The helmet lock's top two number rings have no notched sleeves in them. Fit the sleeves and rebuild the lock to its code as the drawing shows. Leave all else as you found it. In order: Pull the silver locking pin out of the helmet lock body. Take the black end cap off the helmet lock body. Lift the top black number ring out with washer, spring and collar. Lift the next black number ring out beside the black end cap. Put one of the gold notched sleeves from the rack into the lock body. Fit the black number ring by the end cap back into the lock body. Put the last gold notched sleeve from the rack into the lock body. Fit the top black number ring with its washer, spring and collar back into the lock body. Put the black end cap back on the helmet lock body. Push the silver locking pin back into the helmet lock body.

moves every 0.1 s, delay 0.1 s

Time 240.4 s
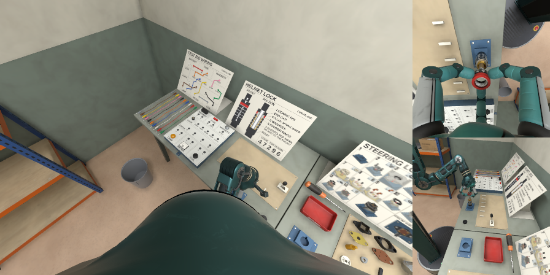C555 R540678307500600500402500480029t500477636i519511635m480511635e501647247

R500518499500501500500i496495497m504495497
R500515499500501500500i496495497m504495497
R500510500499501498500t500503498i496495497m504495497
R500506502496500495500i496495497m504495497
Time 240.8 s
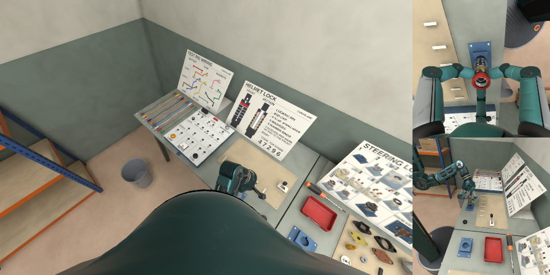C555 R540685307501600499402501481029t500477636i519511635m480511635e500647245

R500504504493500494500i496495497m504495497
R499503503493500495500t500502499i496495497m504495497
R498503500496500497500i496495497m504495497
R499502497498500498500i496495497m504495497
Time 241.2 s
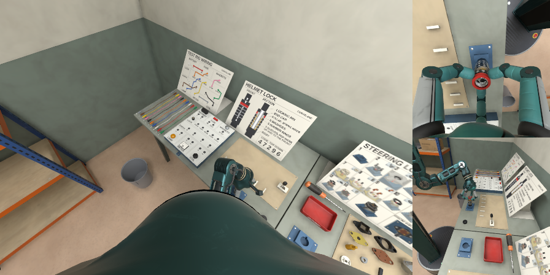C555 R540686307508599490402506481029t500478635i519511635m480511635e501647247

R501502497500500500500i496495497m504495497
R501502498502500502500i496495497m504495497
R501503499504500504500i496495497m504495497
R501503500506500505500i496495497m504495497
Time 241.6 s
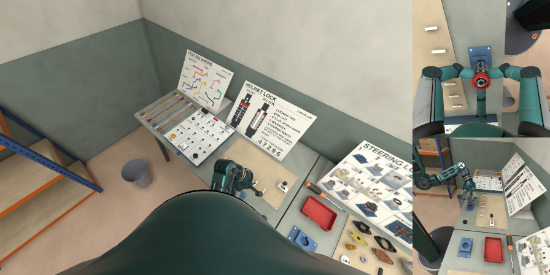C555 R540687307506600493402504481029t500478635i519511635m480511635e501647246

R500503500506500505500i496495497m504495497
R500503500505500504500i496495497m504495497
R500503500i496495497m504495497
Ri496495497m504495497
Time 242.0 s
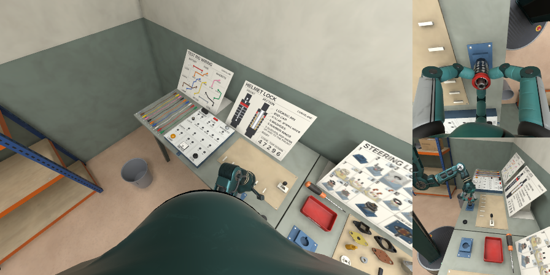C555 R540689307500600500402500481029t500478635i519511635m480511635e500647244

Ri496495497m504495497
Ri496495497m504495497
Ri496495497m504495497
Ri496495497m504495497
Ri496495497m504495497
Ri497496498m503496498
Rt500501500i499499500m501499500
Rt500499500i501500500m499500500
Rt500498500
R500500500t500498500i502501500m498501500
Rt500497500i502501500m498501500
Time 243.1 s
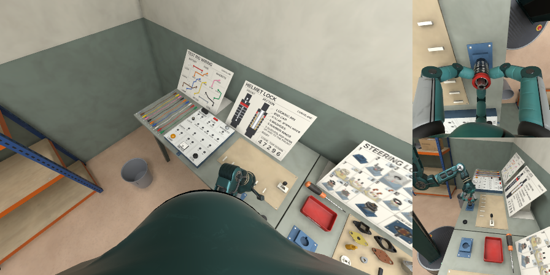C555 R540689307500600500402500481033t500476635i521512636m479512635e500647244

Rt500497500i503502500m497502500
Rt500497500
Ri502501500
Rt500498501m499501501
Ri501501501
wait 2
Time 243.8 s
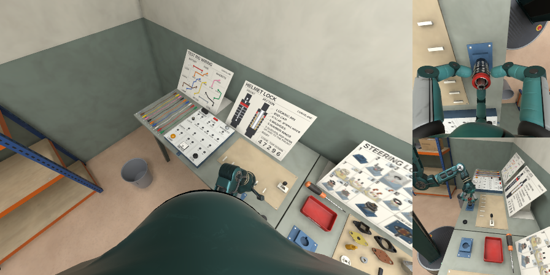C555 R540689307500600500402500481040t500471636i524514636m475514636e500647244

R500493500
R500485500
R501478499
R502477497
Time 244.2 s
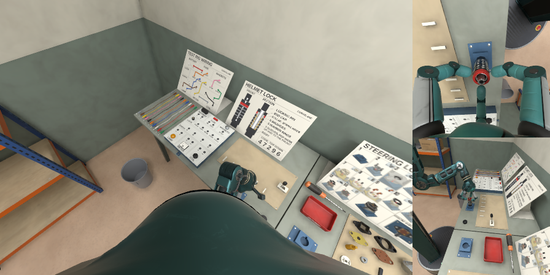C555 R540683307500600500402500481041t500471636i525514637m475514636e500647245

R508482491
R517489483500499500500
R526499473
R532508466500499500500
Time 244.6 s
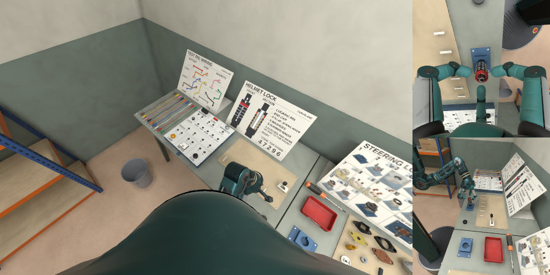C555 R547678300500600500402500480041t500471636i525514637m475514636e500647243

R535515463500498500500
R535519464
R532524466500499499500
R529528470500499499500
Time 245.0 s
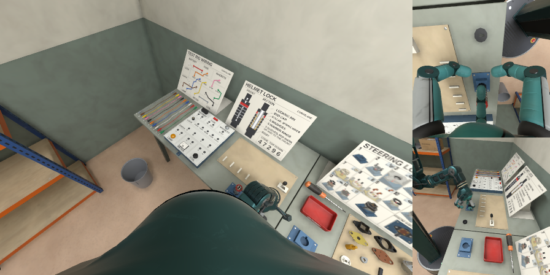C555 R561686285499600500402499478041t500471636i525514637m475514636e495646241

R522528477
R515526484500499499500
R508520491
R503514496
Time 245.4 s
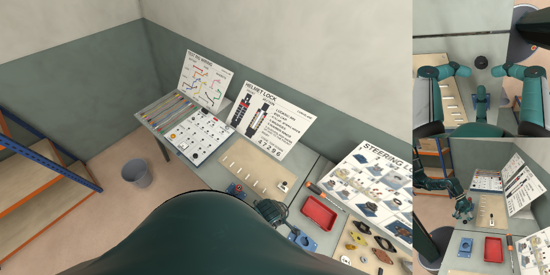C555 R568697277500600500403500477041t500471636i525514637m475514636e493646242

R501507499
hold
hold
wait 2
R500505500500501500500
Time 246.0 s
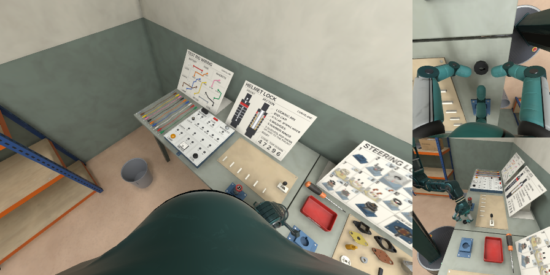C555 R568698277500600500403500477041t500471636i525514637m475514636e493646242

R500511500499502500500
R500516501499502500500
R500518501500502500500
R500515500
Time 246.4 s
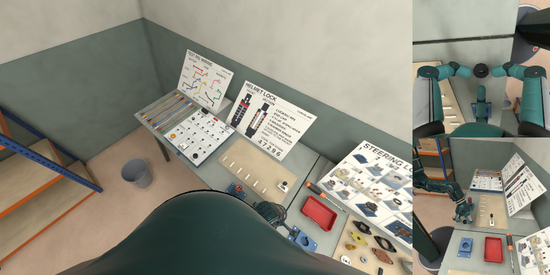C555 R568704277500600499402500479041t500471636i525514637m475514636e493646242

R500511500
hold
R500502500
hold
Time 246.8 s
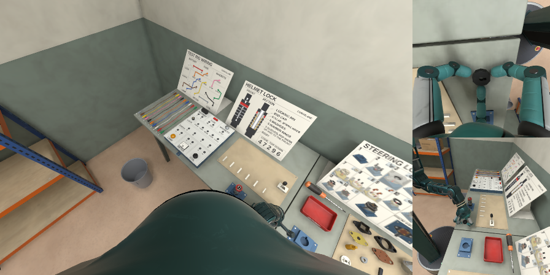C555 R569707277500600500402500480041t500471636i525514636m475514636e493646242

Rt500506500i496497500m504498500
hold
Rm504498500
Rt500503500i496497500m504498500
Ri496497500m504498500
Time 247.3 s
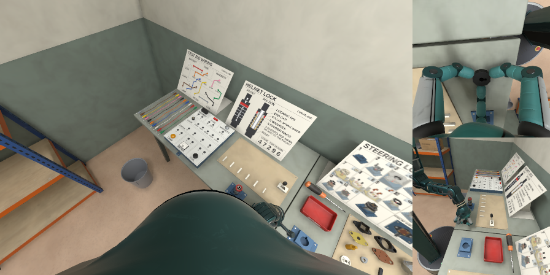C555 R568707277500600500402500480031t500477637i521512637m479512636e493646242

Rt500501498i495497497m505497497
Rt500508493i487492490m513492490
Rt500515489i479488482m521488482
Rt500516490i478487482m522487482
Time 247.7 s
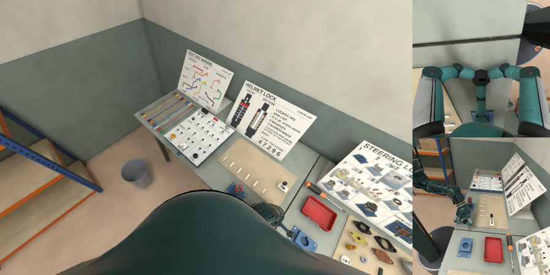C555 R568708277500600500402500480028t500478635i519511635m481511635e493646242

hold
Rt500515490m521487483
hold
hold
R500493500
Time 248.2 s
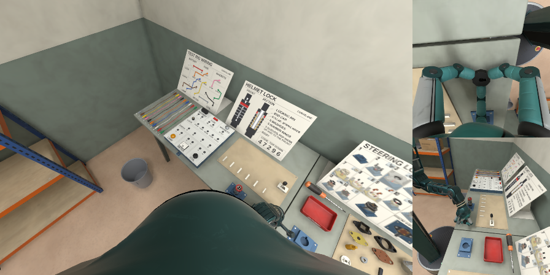C555 R568708277500600500402500480028t500478635i519511635m481511635e493646242

R500485500
R497476503
R492469508
R484465516
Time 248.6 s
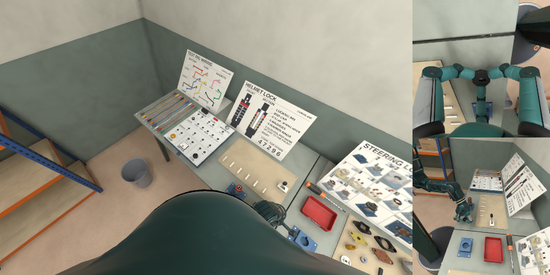C555 R567698279500600500402500480028t500478635i519511635m481511635e493646241

R478465523
R473468529500499501500
R470471532
R469474533500499501500
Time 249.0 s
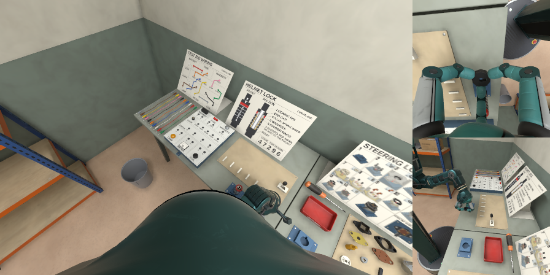C555 R556684290501600500402501479028t500478635i519511635m481511635e496646240

R468478534
R470484532500499501500
R473491529
R479499523
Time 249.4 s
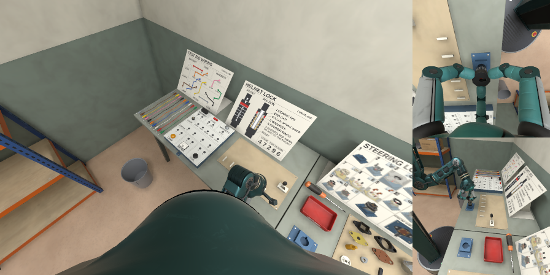C555 R544677303501600500402501478028t500478635i519511635m481511635e500647245

R485506515
R493510508
R497510503
R499506500
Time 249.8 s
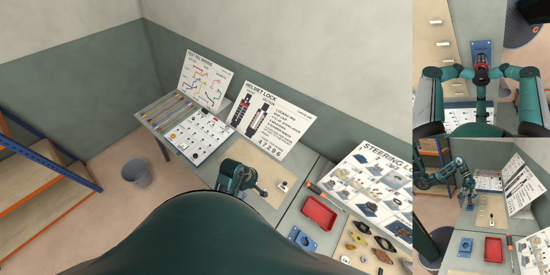C555 R540680307500600500402500478028t500478635i519511635m481511635e501647246

hold
hold
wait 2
R501503500
R501505500
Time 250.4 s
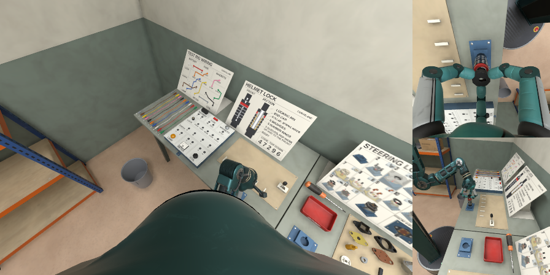C555 R540681307500600500402500478028t500478635i519511635m481511635e501647246

R500505500
R500504500
R500504500
R500505500
